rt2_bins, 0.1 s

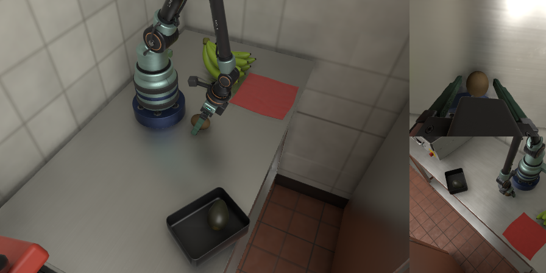R 160 -10 19, -39 2 -92, 1 -100 -3, 74. Camera 501 -679 759, -30 61 -73, 90 44 0

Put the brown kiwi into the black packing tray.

0 128 128 128 128 128 128 41
